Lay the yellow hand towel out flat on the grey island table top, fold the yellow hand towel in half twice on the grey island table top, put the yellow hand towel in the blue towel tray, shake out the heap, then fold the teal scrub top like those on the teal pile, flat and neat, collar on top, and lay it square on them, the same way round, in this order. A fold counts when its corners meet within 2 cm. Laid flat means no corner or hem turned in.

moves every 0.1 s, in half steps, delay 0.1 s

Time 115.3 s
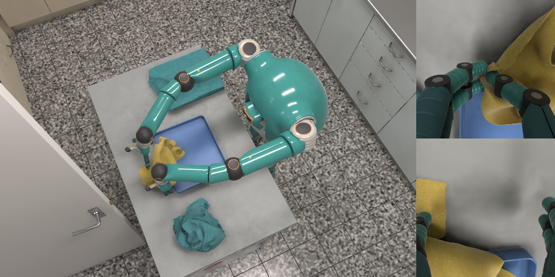C566 R416937427479598504460488591126t500425645i512574647m488574647e469872487 L447934380499600500455500589000t500508646i512494648m488494647e523872381

R492500533501506499500 B500500515
R494502524 B500500511
R496500513499502499500 B500500506
hold
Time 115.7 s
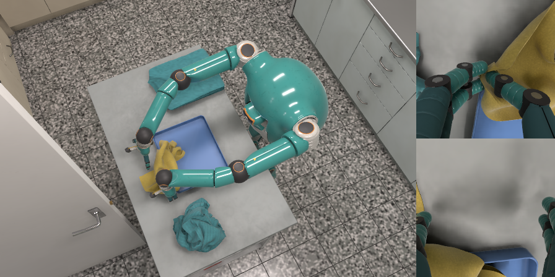C566 R417937427479598504460487591126t500425645i512574647m488574647e466871488 L452934375499600500451500587000t500508646i512494648m488494647e526872379

R499500501
hold
hold
hold
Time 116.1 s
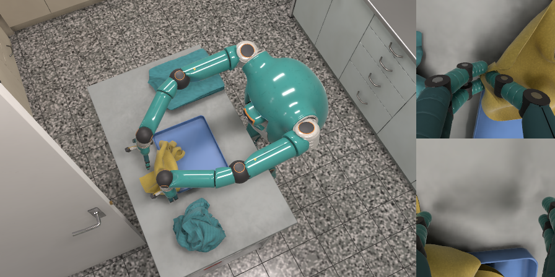C566 R416937427480598504460488591126t500425645i512574647m488574647e466871489 L452935375500600500451500587000t500508646i512494648m488494647e526872379

R504486528494492503500 L497476516496500507500
R507474558489484506500 L493454534494500513500
R509466573486480509500 L492442544491500516500
R513470569486480509500 L492446544491500516500
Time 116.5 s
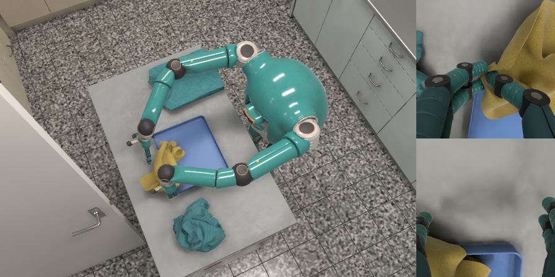C566 R418932436475597495452492587126t500425645i512574647m488574647e461867507 L450927381492600496451500587000t500508646i512494648m488494647e529867375

R512472565486482506500 L492446539491500516500
R509472565487482505500 L493448537492500515500
R509472568488480508500 L493448540492502515500
R510470569488480508500 L492446541492500517500
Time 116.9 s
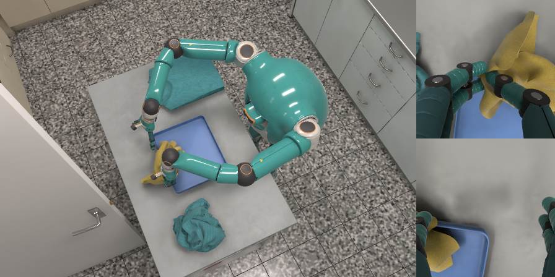C566 R420926450471594482440497580126t500425645i512574647m488574647e461862531 L448915389480597489452500587000t500508646i512494648m488494647e531860373

R512472570486480506500 L494444543492500517500
R512470565486480506500t500501500i500499500m500499500 L495444538492502515500
R519470542482480508500 L504444522492502515500
R525466514476482508500 L514444505494504516500
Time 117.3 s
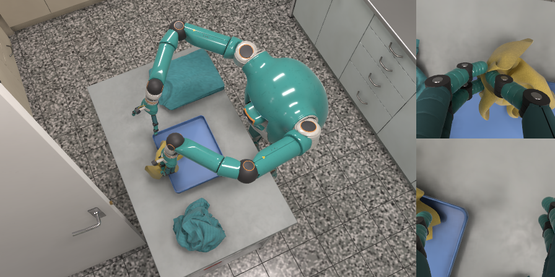C566 R422920462469590470430501572126t500425645i512573647m488573647e465860547 L447904396470594484452500588000t500508646i512494648m488494647e532854374

R530464503475482510500t500505502i500497501m500498501 L520444496494506516500
R533462500474482511500t500501501i500499500m500500499 L520444496494506516500
R533464503472480510500t500505502i500497501m500498501 L520442499494506516500
R531464504474480508500t500501499i500499499m500499499 L520440499495506514500
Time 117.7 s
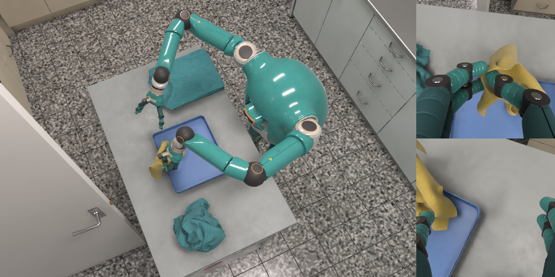C566 R429911462469578446419508559126t500428647i512571647m488572647e474857564 L451890396456588480456499590000t500508646i512494648m488494647e539846367

R531462504474482508500t500503501i500497501m500497501 L520442496495506514500
R531462501472482510500t500510502i500491502m500491502 L518444495494506516500
R530462500474480511500t500501500i500499500m500499500 L520444496494506516500
R530464500475480510500t500506501i500495501m500495501 L520442499495506514500
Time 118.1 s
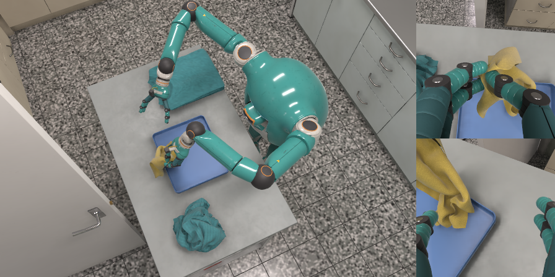C566 R436902463472564428411512545113t500435648i512565648m488566648e481855573 L455878395446581479461498592000t500508646i512494648m488494647e546841363

R531466501474480508500t500495497i500503498m500502498 L520442499495506514500
R530468503472480510500t500502500i500499500m500499500 L520446496494506516500
R527470503475482510500t500497498i500502498m500502498 L518450498495506514500
R526472502479484508500t500498499i500501499m500501499 L515454498495506512500
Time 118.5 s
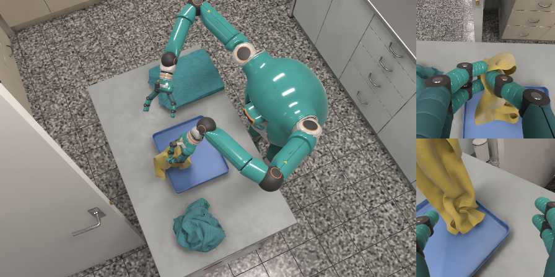C566 R443895463480547414405513530114t500434647i512566647m488566648e488853579 L459866395436574478465497594000t500508646i512494648m488494647e553837359

R523474502479486508500t500500499 L514456496495504512500
R521476500479486508500t500500499i500500499m500500499 L515458498495504512500
R521476500481486507500t500501500i500499500 L516458501495504512500e525482493
R518478498483486506500t500502501i500498501m500498501e506510508 L513464498496504510500
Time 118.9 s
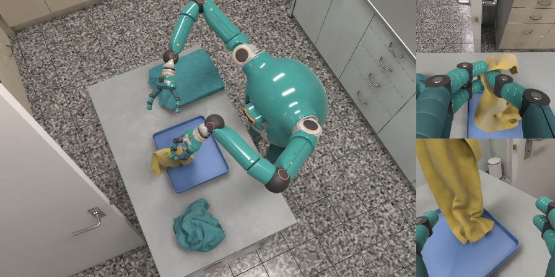C566 R448890463487533407402511518115t500434645i512566646m488566646e491853581 L462856394429567478468498595000t500508646i512494648m488494647e557834358

R514482496486490506500t500501500i500499500m500499500e502520507 L508474497497504506500
R510492498489492503500t500500499e500528508 L506486497499502504500
R507482501490494505500t500499500e505524510 L506474500499502507500
R510490501492494503500t500499500 L504486498499502504500
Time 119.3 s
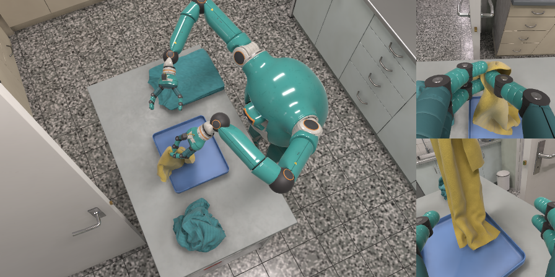C566 R450886463491524403401509511113t500434645i512565646m488565646e492857583 L464851394425563478470498596000t500508646i512494648m488494647e560833357

R510488501492494503500e502528507 L504482498497502506500
R514480499487490505500t500501500i500499500m500499500 L510470498496502507500e518486498
R521476500481486507500 L515458498495504512500
R527466500475484510500t500502501i500498501m500498501 L520444499494506516500
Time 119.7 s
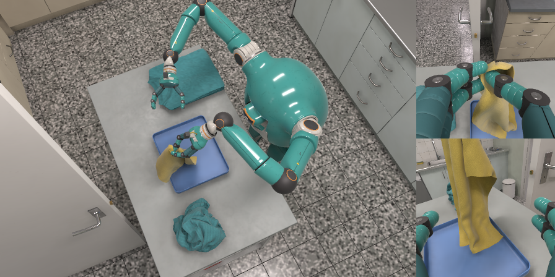C566 R454881463498514401400506503113t500435646i512564646m488564646e492865585 L466844393421557478473499596000t500508646i512494648m488494647e564830356

R527468500472482510500t500507501i500495501m500495501 L518446498494506516500
R521472500479484508500t500502500i500498500m500498500 L514454499495504512500
R511486499490492505500t500506501i500495501m500495501 L506478500497502506500
Rt500497499i500502499m500502499
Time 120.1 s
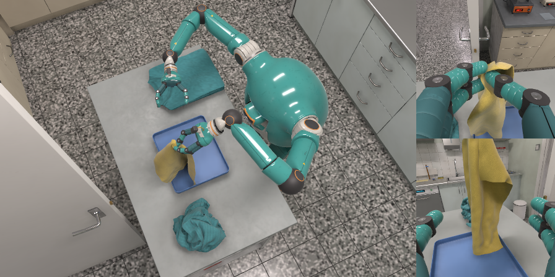C566 R458876463507500400400500493105t500439646i512561647m488561647e492879586 L469836393416550479476500597000t500508646i512494648m488494647e568829355

hold
Ri500503499m500503499
hold
hold
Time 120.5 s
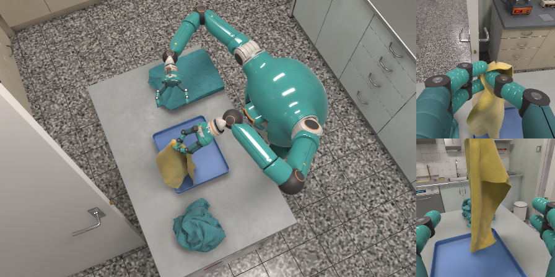C566 R458876463507500400400500493110t500436646i512563646m488563646e492879586 L469836393416550479476500597000t500508646i512494648m488494647e568829355

hold
hold
hold
hold
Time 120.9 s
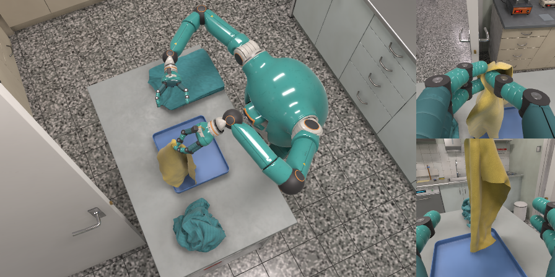C566 R458876463507500400400500493110t500436646i512563646m488563646e492879586 L469836393416550479476500597000t500508646i512494648m488494647e568829355

hold
hold
hold
hold
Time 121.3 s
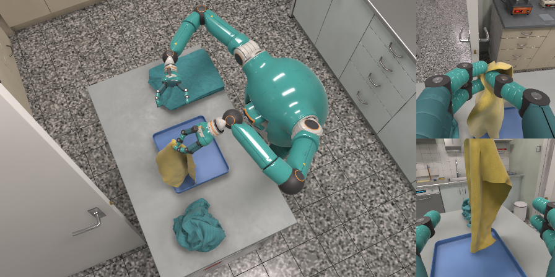C566 R458876463507500400400500493110t500436646i512563646m488563646e492879586 L469836393416550479476500597000t500508646i512494648m488494647e568829355

hold
hold
hold
hold
hold
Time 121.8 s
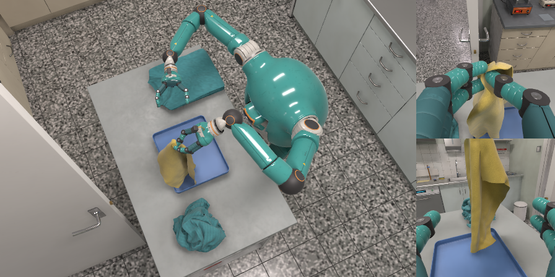C566 R458876463507500400400500493110t500436646i512563646m488563646e492879586 L469836393416550479476500597000t500508646i512494648m488494647e568829355

hold
hold
hold
hold
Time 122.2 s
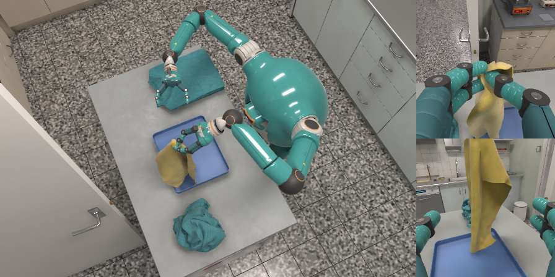C566 R458876463507500400400500493110t500436646i512563646m488563646e492879586 L469836393416550479476500597000t500508646i512494648m488494647e568829355

hold
hold
hold
hold
R504504496501496490500e494516495 L510482498500500503500
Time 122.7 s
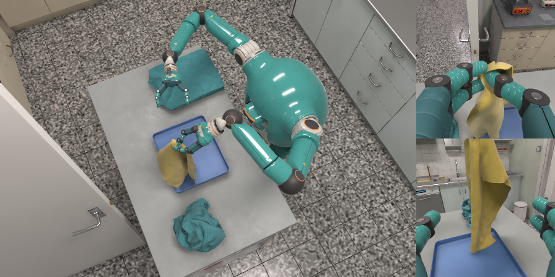C566 R458876463507500400400500493110t500436646i512563646m488563646e492879586 L469836393416550479476500597000t500508646i512494648m488494647e568829355

R509508490501490482500 L521466498499498507500
R513510485502488477500e484524485 L527458494496496510500
R513510485503488479500e485522484 L527454494496496510500e527482500
R513514485506488478500e485522484 L524456495498496509500
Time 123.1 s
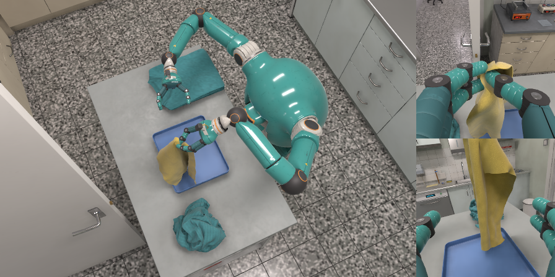C566 R461878461514500401402513486110t500436646i512563646m488563646e489885583 L473829392414545477474501597000t500508646i512494648m488494647e572827354

R518512484506488478500 L525454496499496510500
R517516481507488477500 L524460495498496509500
R517512481507488480500 L525456496496498510500
R517514481509486481500 L525456496496498510500
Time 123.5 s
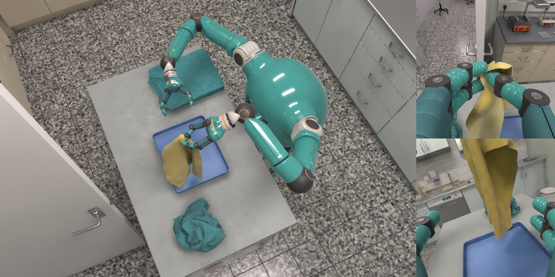C566 R464880457523502403407530479110t500436646i512563646m488563646e485886579 L478819392412538474472500596000t500508646i512494648m488494647e576824355

R519518479510486480500 L525458496499496510500
R519518476512488481500 L524458497499496510500
R520518478512488481500 L522458496496496510500
R520516478515488481500 L524458495496496510500
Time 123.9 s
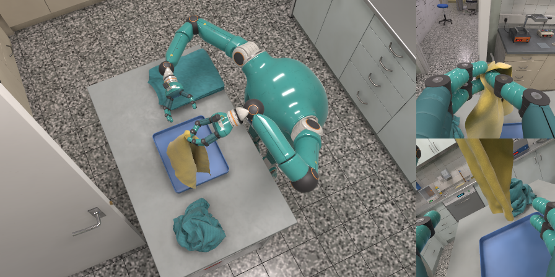C566 R469884452533505406415544473110t500436646i512563646m488563646e481886574 L483810391410531471469500595000t500508646i512494648m488494647e579823355

R522516479516488482500 L525460490498496509500
R522514479516488482500 L530474482
R523516478516488482500 L534492471499496501500e538502488
R523518475518488484500 L537500466500494500500
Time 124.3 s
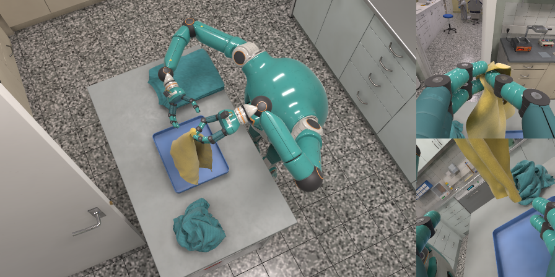C566 R474888448543510410425559471110t500436646i512563646m488563646e476885569 L489803388409526468467500594000t500508646i512494648m488494647e585822354

R524518476519488485500 L535500467500496500500
R523520478521490486500 L532502467500496500500
R523518478522490488500 L532498467500496500500
R524518476522490488500 L535500467500494500500
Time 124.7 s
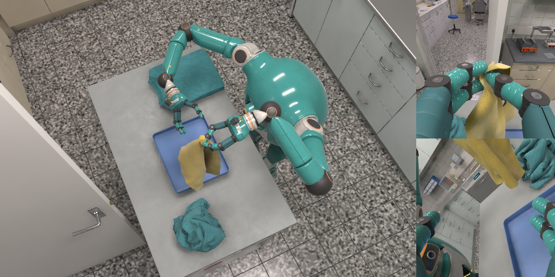C566 R479892443551518416434571475110t500436646i512563646m488563646e472883562 L497803381410526465464500593000t500508646i512494648m488494647e593825351

R526518475524490489500 L535500467
R526520477525492490500 L534502466500496500500
R524522479524492492500 L535502464501494499500
R523522480524494492500 L535500467501494499500
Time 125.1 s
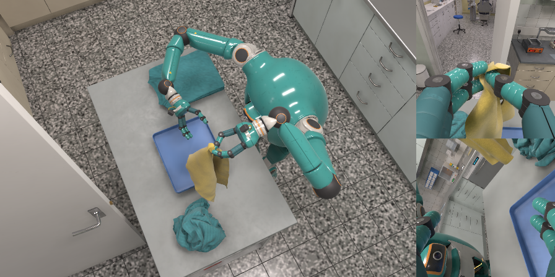C566 R485896438559527424442580484110t500436646i512563646m488563646e467881554 L504803373411526462460500592000t500508646i512494648m488494647e600828349

R520522481526494492500 L534498469500496500500
R520522481527494494500 L534500469500496500500
R523524480528496496500 L534502466500496500500
R522524482530498497500 L534502466500494500500
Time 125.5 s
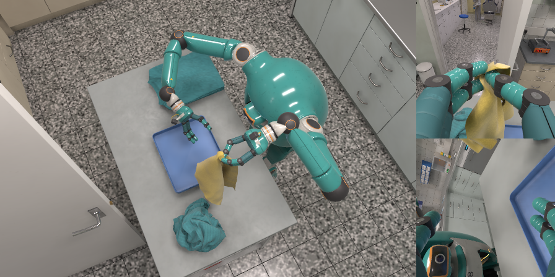C566 R490902434564538433447585497110t500436646i512563646m488563646e464879546 L512803366413526459457500590000t500508646i512494648m488494647e608831347

R520522483528498499500 L534500466500494500500
R518522486528498499500 L534500466500496500500
R516522485530500500500 L534500466500496500500
R516520485530500503500e491466457 L534500466500494500500
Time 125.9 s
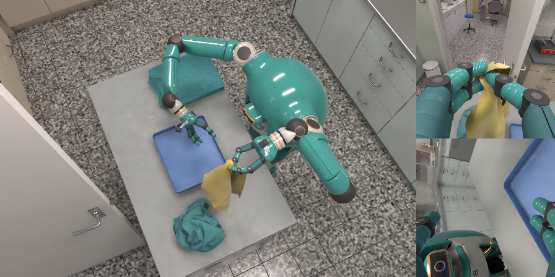C566 R494907431565550443448584515110t500436646i512563646m488563646e461874537 L519803359414526456454500589000t500508646i512494648m488494647e616835347

R514520488529502504500 L531498469
R511520488530504506500 L520498481500498500500
R509522490530504506500 L507500493
R509520490530506508500
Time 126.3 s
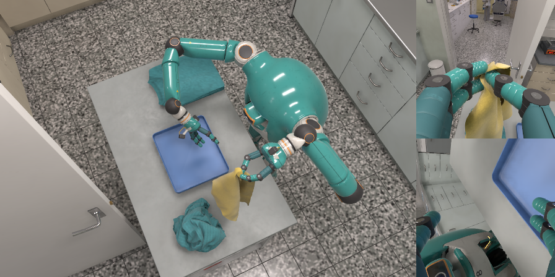C566 R497912428563564455446577534110t500436646i512563646m488563646e460868528 L525803353415526454452500588000t500508646i512494648m488494647e620837347

R507522490529508510500
R505520491527508511500
R502520491529508513500
R498516493528510514500
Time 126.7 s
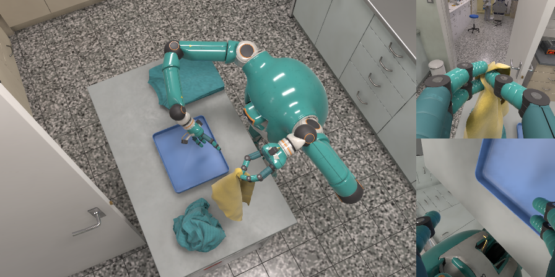C566 R498917427555576467443564552110t500436646i512563646m488563646e460862519 L525803353415526454452500588000t500508646i512494648m488494647e620837347

R495516493526512516500
R494514492525514517500
R493514493524514519500
R490512493524516521500e514458458
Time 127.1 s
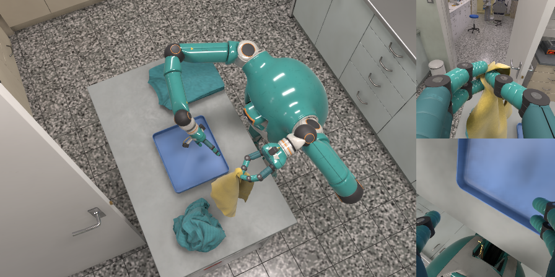C566 R497920425545586477442548567110t500436646i512563646m488563646e461857512 L525803353415526454452500588000t500508646i512494648m488494647e620837347

R487510494522518523500
R486508495521518522500
R486506495518516522500
R490504496511510515500
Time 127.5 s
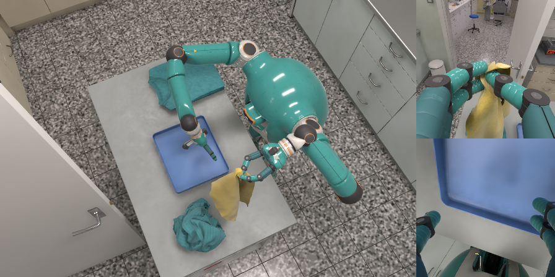C566 R493923424526596489447524581110t500436646i512563646m488563646e465847501 L525803353415526454452500588000t500508646i512494648m488494647e620837347

hold
R499500501
R501500501500500500500
hold
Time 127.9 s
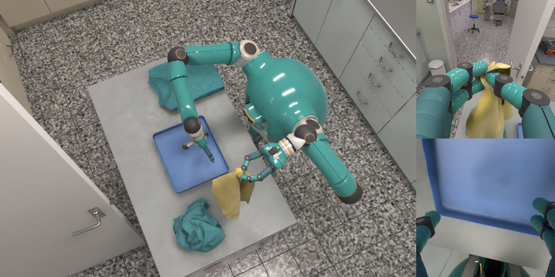C566 R492923424521597491448519583110t500436646i512563646m488563646e466846500 L525803353415526454452500588000t500508646i512494648m488494647e620837347

R500500500
R493500499505506507500
R486500498511514518500
R480498495514520526500
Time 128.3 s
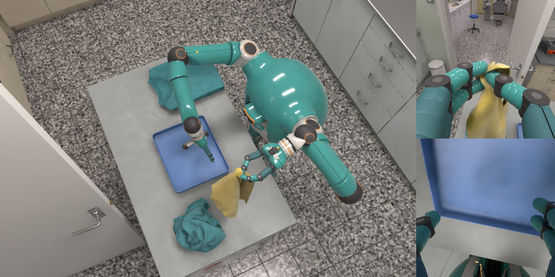C566 R491923424517598493450515585110t500436646i512563646m488563646e467844498 L525803353415526454452500588000t500508646i512494648m488494647e620837347

R477496493513522528500
R483496495510516522500
R491498498
hold
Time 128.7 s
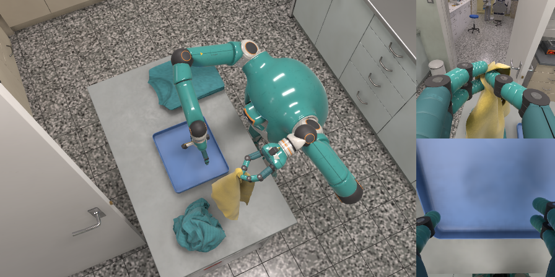C566 R487923423500600500460500592110t500436646i512563646m488563646e471839492 L525803353415526454452500588000t500508646i512494648m488494647e620837347

hold
hold
hold
hold
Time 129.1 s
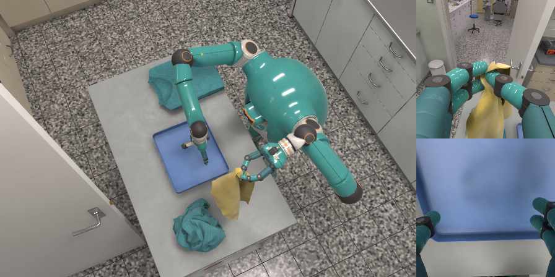C566 R487923423500600500460500592110t500436646i512563646m488563646e471839492 L525803353415526454452500588000t500508646i512494648m488494647e620837347

hold
hold
hold
hold
